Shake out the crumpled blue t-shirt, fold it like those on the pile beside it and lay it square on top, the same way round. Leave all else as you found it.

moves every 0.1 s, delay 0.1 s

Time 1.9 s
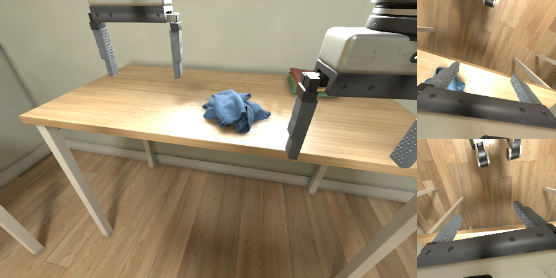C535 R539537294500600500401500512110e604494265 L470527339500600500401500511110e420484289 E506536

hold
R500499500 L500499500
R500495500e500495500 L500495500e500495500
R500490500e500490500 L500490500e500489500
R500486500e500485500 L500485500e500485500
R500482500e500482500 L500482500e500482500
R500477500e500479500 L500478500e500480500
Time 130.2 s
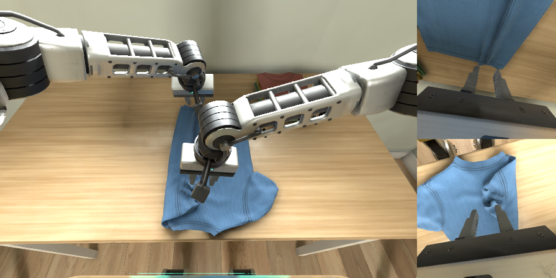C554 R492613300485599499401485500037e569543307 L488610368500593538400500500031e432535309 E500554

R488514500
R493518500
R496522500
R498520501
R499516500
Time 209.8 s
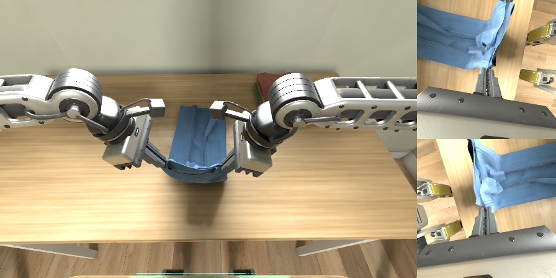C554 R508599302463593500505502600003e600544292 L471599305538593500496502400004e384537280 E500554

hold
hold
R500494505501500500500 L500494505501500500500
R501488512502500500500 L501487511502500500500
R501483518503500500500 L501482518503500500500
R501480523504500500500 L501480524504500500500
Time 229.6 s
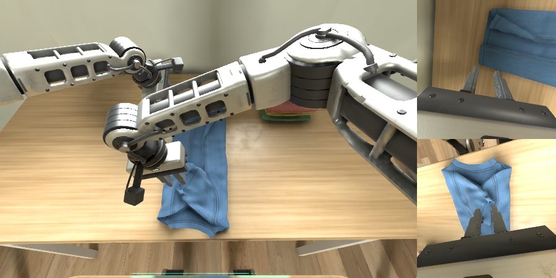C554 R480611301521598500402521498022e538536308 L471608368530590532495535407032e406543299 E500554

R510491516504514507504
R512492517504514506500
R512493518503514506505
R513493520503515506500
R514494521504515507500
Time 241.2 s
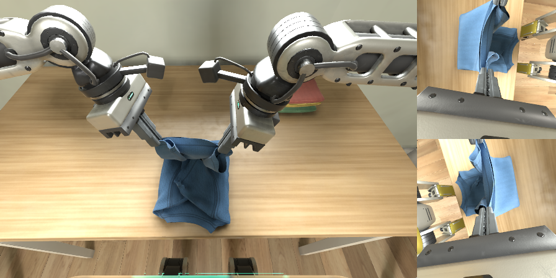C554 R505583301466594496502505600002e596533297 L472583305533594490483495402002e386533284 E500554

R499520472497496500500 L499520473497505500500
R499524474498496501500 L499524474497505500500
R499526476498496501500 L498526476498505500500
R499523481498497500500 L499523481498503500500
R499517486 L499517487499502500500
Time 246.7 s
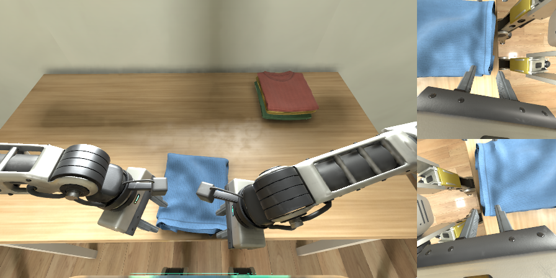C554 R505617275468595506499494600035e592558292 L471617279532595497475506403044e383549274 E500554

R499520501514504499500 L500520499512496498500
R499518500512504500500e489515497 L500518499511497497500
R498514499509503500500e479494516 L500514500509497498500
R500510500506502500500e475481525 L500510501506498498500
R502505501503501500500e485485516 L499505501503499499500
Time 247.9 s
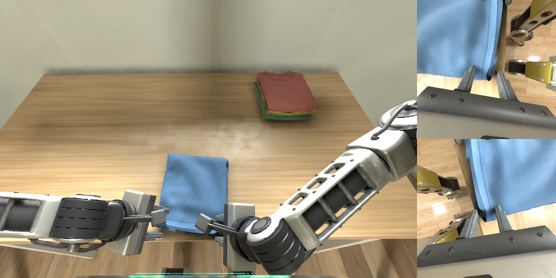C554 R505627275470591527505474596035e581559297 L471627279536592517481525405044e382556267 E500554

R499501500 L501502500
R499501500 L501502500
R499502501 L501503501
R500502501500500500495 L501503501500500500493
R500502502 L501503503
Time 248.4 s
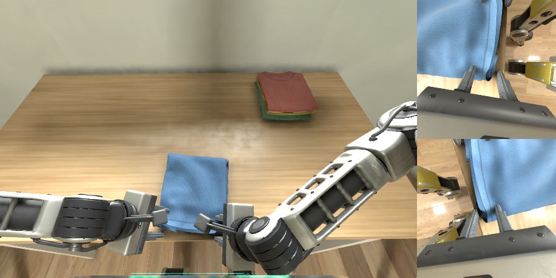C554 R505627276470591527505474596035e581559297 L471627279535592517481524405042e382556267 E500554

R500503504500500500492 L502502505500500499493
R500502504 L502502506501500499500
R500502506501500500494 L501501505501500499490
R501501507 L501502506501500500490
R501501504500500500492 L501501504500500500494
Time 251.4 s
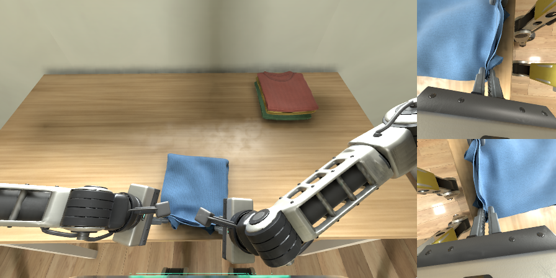C554 R505627278469591526505474596009e582558298 L472628283536592517481525405008e383556269 E500554

hold
R500501501
R500500500 L500500500
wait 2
R500501500500500500495
R500501500500500500504 L500501500500500500505
hold
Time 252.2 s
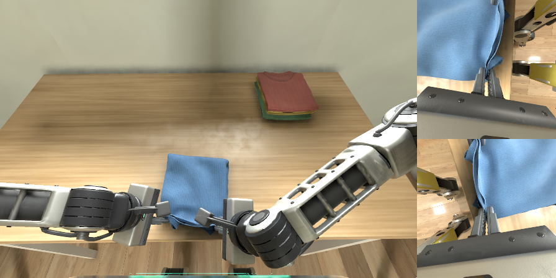C554 R505627278469591527505474596005e582558298 L472627282536592517481525405008e383556269 E500554

hold
hold
hold
hold
hold
hold
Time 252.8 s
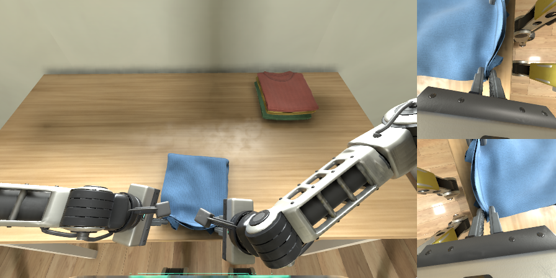C554 R505627278469591527505474596012e582558298 L472627282536592517481525405013e383556269 E500554

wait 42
R500500501500500500494 L500500500500500500494
R500500501500500500494 L500500500500500500494
hold
hold
hold
R500500500500500500490
hold
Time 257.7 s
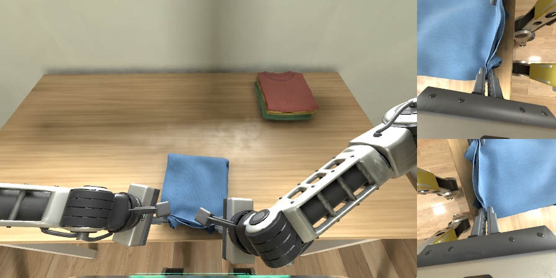C554 R505627278469591527505474596005e582558298 L472627282536592517481525405007e383556269 E500554

hold
hold
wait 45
R500498502498500500500 L500498502498500500500
R501495504497500500500 L499495503497499501500
R501490506496500499500 L499490505496499501500
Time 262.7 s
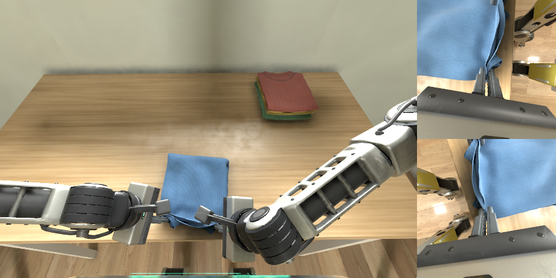C554 R505626279469592525505475597005e583557298 L472627283536592516481523405006e383556269 E500554

R501486507494500499500 L500485507494499501500
R501485509494500500500 L500483509495499501500
R500485510495500501500 L500485510496499501500
R500488509496500500500 L500488508497499501500
R500492507497500500500 L500492506498499501500
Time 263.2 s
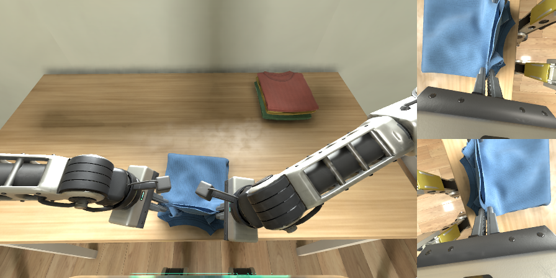C554 R505618283470594516505485599005e586546300 L471618287533594508483514402006e383551274 E500554

R501496504 L500496504
R500499501499500500500 L500499501499500500500
L500500500
R500500500
hold
hold
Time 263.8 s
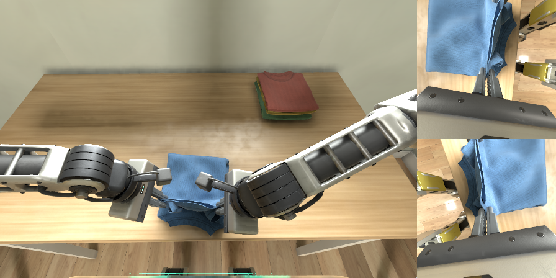C554 R505617284470594514505487599005e587545300 L471617288533594507484513402006e384550275 E500554

R500503499501499500500 L500503500501501500500
R500506497501498500500 L500506499501502500500
R500509495501497500500e497503501 L500509498501503500500
R501511494501496500500 L500511498501504499500
R501512495501495500500 L499513498501505499500
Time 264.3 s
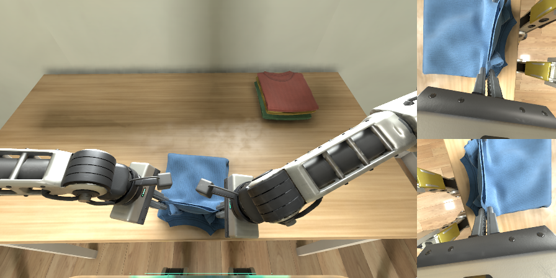C554 R505620283469594514501485599005e586546300 L471620288533594507480514403006e384551274 E500554

R501513495501495500500 L499512498502506500500
R500511496501497500500 L499510498502505500500
R500508497501498500500 L499507498501503500500
L499504499500502500500
R501501500500499500500 L500502500
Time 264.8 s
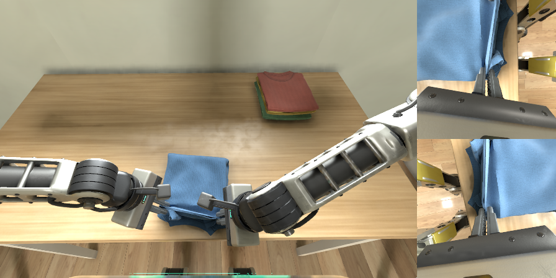C554 R506626281468594514495483598005e586550299 L471626287535594506472517405006e384553273 E500554

hold
R500500500500500500500
R500500500500500500510 L500500500500500500505
R500500499500500500503 L499500499
R501500498500500500504 L499500498500500500508
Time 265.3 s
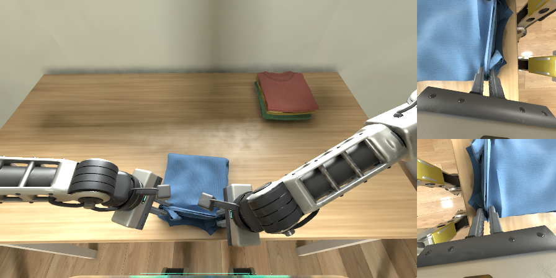C554 R506626281468594514494483598011e586550299 L471626287535594506472517406011e384553273 E500554

R501499496 L499500496
R501499495500500500520 L498499494500500500514
R501499494 L497499493
R502499494500501500505 L498500493500500500506
R502500496 L499500495
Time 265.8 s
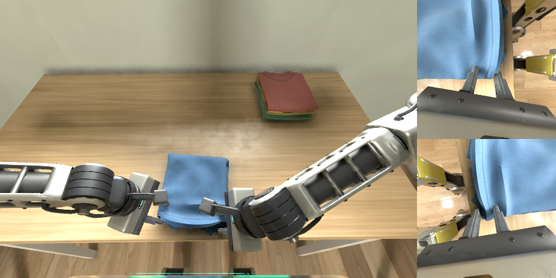C554 R507625278468594514495483598033e587551298 L470625284535594506472517406039e383552271 E500554

R501500498 L499499497
R500500499 L499500498
R500500499
L500500500
hold
hold
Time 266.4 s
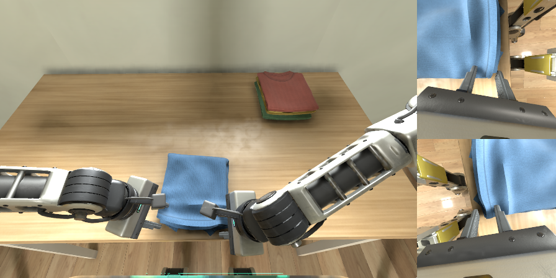C554 R507625277468594514495483598033e587552298 L469625283535594506472517406039e382552270 E500554

hold
R501503502501500501507 L499502500500500500512
R503506503502500501500 L498505500
R503504502502500500500 L499504499500501501500
hold
L500500500500500500500
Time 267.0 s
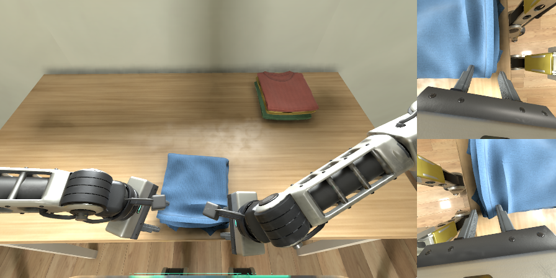C554 R508627278467593517495481598040e588553297 L469627282534594506471517406051e382553270 E500554

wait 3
R499501500 L500501500
R499502500 L501502500
R499502501 L501502500
R500502501 L501502500
L501502500
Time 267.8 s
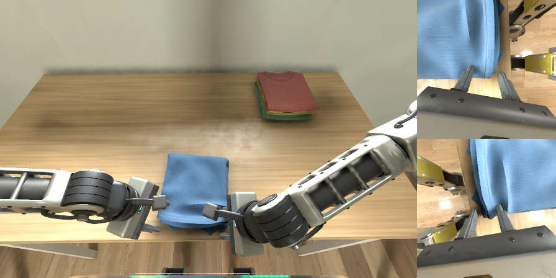C554 R507627278467593517495481598040e588553297 L469627283534594506471517406051e382553271 E500554

R500501500 L500502500
R500502501500500500496 L501502501500500500492
R499502502 L501502503
R499502503500501500496 L502502505500500500488
R499502504 L502502505
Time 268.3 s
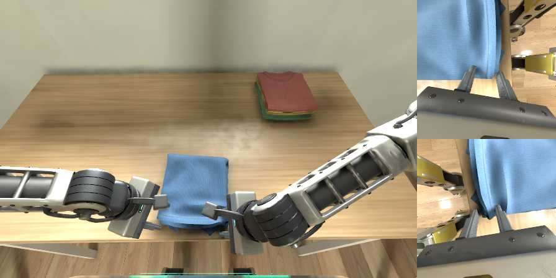C554 R507628279468593516495481598031e588553297 L469628283534594506471516406036e383553271 E500554

R500502504500500500494 L501501504501500499492
R500502505 L501502505501500499500
R500501503500500500496 L501502504500500500493
R500501504 L501502505
R500502503500500500490 L500502504500500501490
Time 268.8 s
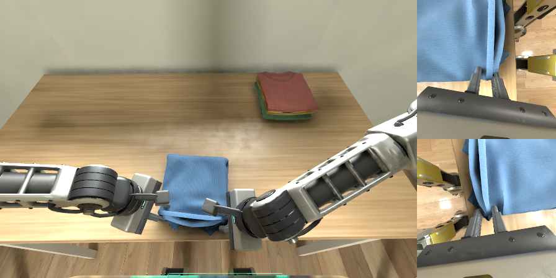C554 R507628280468593516496481598022e588552297 L470628285535594506471517406022e383554272 E500554

R500502503500500500490 L500503504500500500490
R500502502500500500493 L500503503499500500493
R500502502500500500493 L499503502499500501493
hold
hold
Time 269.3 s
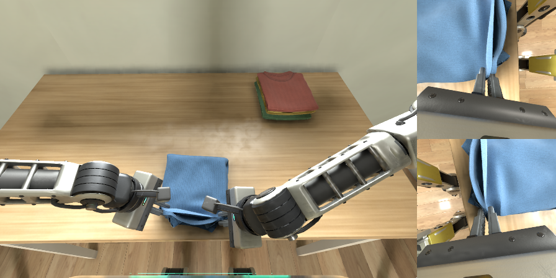C554 R507628281467593517496481598008e588552298 L471628287535594506471516406007e384554273 E500554

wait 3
R500500501 L499500501500499500500
R500496502499501499500 L499496502499498500500
R501492503498502500500 L500492503499497500500
R501489504498502500500 L500489503499496500490
R500487505498502500500 L500487504498496499500
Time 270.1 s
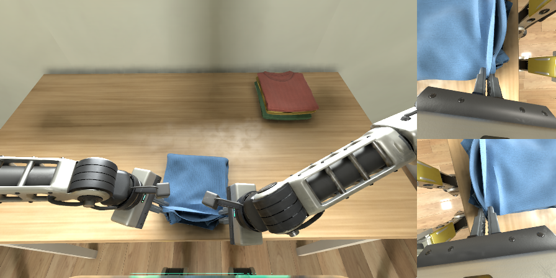C554 R507624282467593515498483599007e589549298 L471624287535594506475515404004e383552273 E500554

R499488505498503501500 L500487505498496499500
R499488507498503501500 L500488506499496499500
R500489508498502501500 L500488507499496499500
R500491507 L500491506
R500493505499501500500 L500494505500498500500
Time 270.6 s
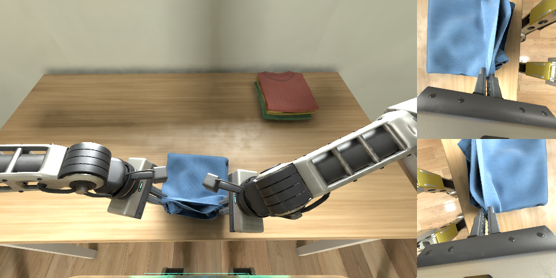C554 R507618286466593514502486599007e591544298 L471618291536593506482513403004e382549273 E500554

hold
hold
L500500500
hold
hold
R500495503 L500495502
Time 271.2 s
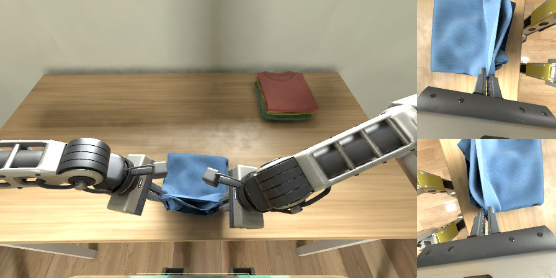C554 R507617287467593513503487599007e591543298 L471617291536593507483513402004e382549273 E500554

R500489506500501501500e503489501 L500489505499499499500
R501483509e505483501 L501483509499498499500
R501479512500501501500e506481500 L501479512500497499500
R500477514e506480500 L501477513500497499500
R500477515500500501500e505479499 L501478514
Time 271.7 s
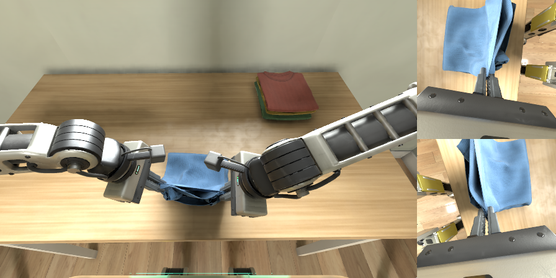C554 R507608292466593514505487599007e594534299 L471607296537593507487513402004e382545274 E500554

R500478515500500501500e507480498 L501479515500498499500
R501480516500501501500e507483497 L501479516500497499500
R501481517501501501500e506483496 L501480516500497499500e500495503
R501481519 L501481517501497499500e503491506
R501481519501501501500 L501481518501496500500
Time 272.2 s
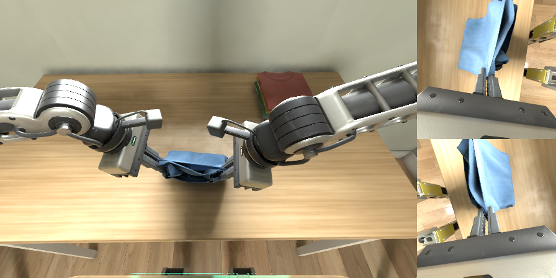C554 R508596301464592515506486599007e596524297 L471596305538592509492513401004e382540277 E500554

R501482520501501501500 L501481519501496500500
R501482521502500501500 L501482520501497499500
R501482521 L501483520502497499500
R501483521502501500500 L501484519502497499500
R501484522 L501484520502496499500
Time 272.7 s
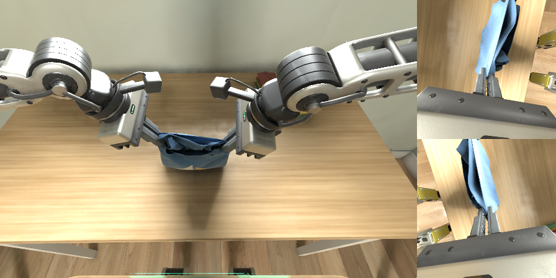C554 R508587311463591517506484599007e598520295 L472587315538591513498516401004e384537280 E500554

R501485522502501500500 L501484520502496500500
R501484523503501500500 L501484520503496500500
R501484522503501500500e497491500 L501484519503495500500
R500483520502501500500e498491500 L500483516503495500500
R500481518503501500500e499490499 L500481514503496500500
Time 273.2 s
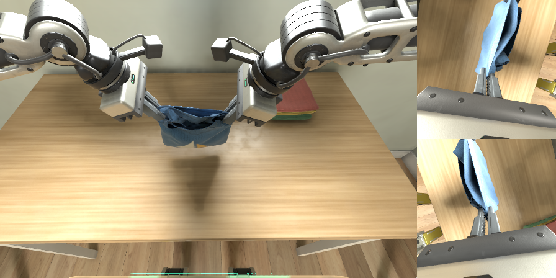C554 R509577325463590522509480598007e598515295 L472577326537590521506520402004e387533284 E500554

R500480515503501500500 L500480511502497500500
R500482511502501500500 L500482507502498500500
R500487507502501500500 L500486504502499500500
R500493503 L500493502501499500500
R500498501
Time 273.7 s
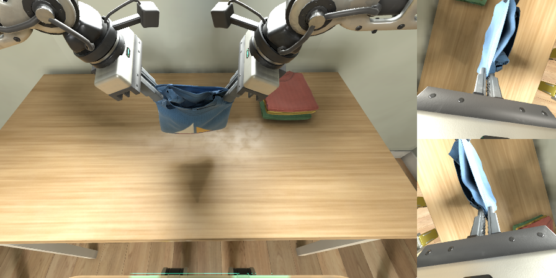C554 R509569330464589526510476596007e597511295 L472569330536590526510524403004e388530286 E500554

hold
R500500500 L500500500
hold
hold
hold
